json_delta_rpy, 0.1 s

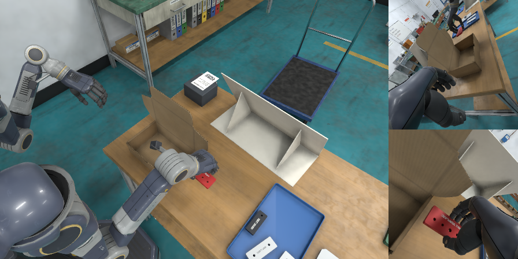R 449 -221 963, 2 0 -100, 100 3 2, 38, tips 15 21 124, 21 74 125, 4 74 126, -12 71 121, -28 70 109. L 359 255 1016, 14 -12 -98, -43 89 -17, 60, tips 15 -9 125, 21 -84 125, 4 -84 126, -12 -85 122, -27 -87 109. Base. Camera 150 -492 1708, 44 43 -79, 69 -72 0

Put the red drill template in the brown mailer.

{"right": {"position": {"x": -0.7, "y": 18.3, "z": -0.3}, "grip": 0.24}}
